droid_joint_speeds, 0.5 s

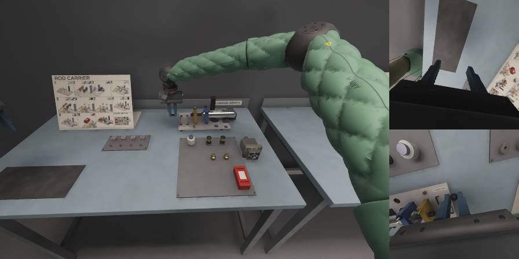R joints 108 11 -114 83 -70 72 -117, 829 118 110, 0 0 -100, -5 100 0, 17. L joints 77 96 -64 118 97 -100 -64, 527 638 215, 0 0 -100, 100 6 0, 62. Torso joints 623. Base. Head 0 38. Camera 148 7 539, 79 -1 -62, 0 -100 0

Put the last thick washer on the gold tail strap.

[0.00, 0.25, -0.04, -0.03, -0.02, 0.04, -0.27, 1.00, 0.00, 0.00, 0.00, 0.00, 0.00, 0.00, 0.00, 0.44, 0.000, 0.000, 0.000, 0.000, 0.00, 0.00]
